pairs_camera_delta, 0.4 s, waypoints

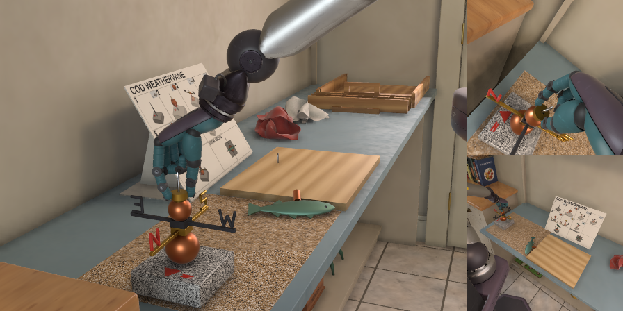R -84 54 870, 0 98 20, -94 -7 33, 2, tips 2 36 125, 27 62 126, 7 44 70, -10 40 63, -21 40 57. Base. Camera 1257, -3 -96 -28

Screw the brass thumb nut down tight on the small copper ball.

position x=+0 y=+0 z=+0 rotation rx=+0.0 ry=+0.1 rz=+0.0 grip=-2 thumb thumb_x=+17 thumb_y=+15 thumb_z=-6 index index_x=-8 index_y=-14 index_z=-6 middle middle_x=+0 middle_y=+0 middle_z=+0 ring ring_x=+0 ring_y=+0 ring_z=-1 little little_x=+0 little_y=+0 little_z=+0 | base forward=+0 left=+0 turn_left=+0.0
